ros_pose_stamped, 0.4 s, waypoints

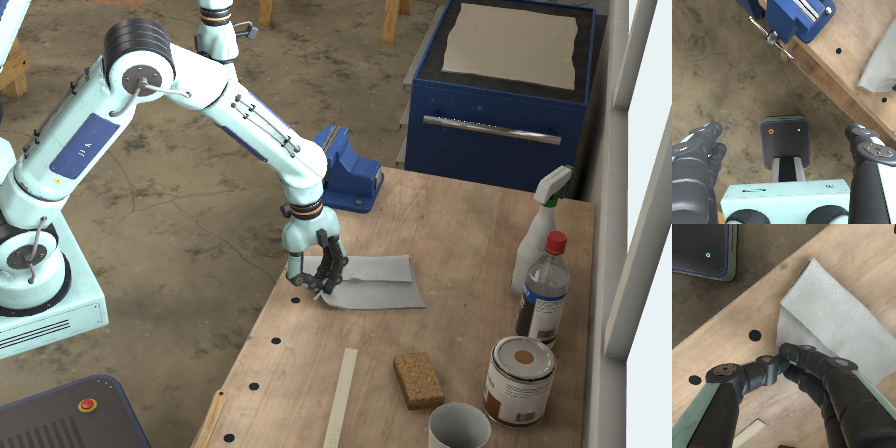R 567 -388 42, 13 -6 -99, 99 10 12, 0, tips 0 -4 172, 15 2 174, -15 9 177. L 532 -13 271, 0 0 -100, 0 -100 0, 152, tips 0 92 177, 15 -91 178, -15 -91 178. Camera -67 -1510 1131, 41 69 -59, 87 -49 3
right_pose: {position: {x: 0.5669, y: -0.3884, z: 0.0415}, orientation: {x: 0.670, y: 0.739, z: 0.022, w: 0.068}}
right_gripper: {position: 0.0000}
right_thumb: {thumb_x: 0.0000, thumb_y: -0.0044, thumb_z: 0.1723}
right_index: {index_x: 0.0152, index_y: 0.0025, index_z: 0.1742}
right_middle: {middle_x: -0.0152, middle_y: 0.0093, middle_z: 0.1774}
left_pose: {position: {x: 0.5320, y: -0.0127, z: 0.2707}, orientation: {x: 1.000, y: 0.000, z: 0.000, w: 0.000}}
left_gripper: {position: 0.1523}
left_thumb: {thumb_x: 0.0000, thumb_y: 0.0921, thumb_z: 0.1766}
left_index: {index_x: 0.0152, index_y: -0.0906, index_z: 0.1780}
left_middle: {middle_x: -0.0152, middle_y: -0.0906, middle_z: 0.1780}

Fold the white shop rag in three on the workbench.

right_pose: {position: {x: 0.5558, y: -0.3901, z: 0.0391}, orientation: {x: 0.671, y: 0.740, z: 0.013, w: 0.050}}
right_thumb: {thumb_x: 0.0000, thumb_y: 0.0141, thumb_z: 0.1619}
right_index: {index_x: 0.0152, index_y: -0.0106, index_z: 0.1677}
right_middle: {middle_x: -0.0152, middle_y: -0.0121, middle_z: 0.1662}
left_pose: {position: {x: 0.5319, y: -0.0125, z: 0.2709}, orientation: {x: 1.000, y: 0.000, z: 0.000, w: 0.000}}
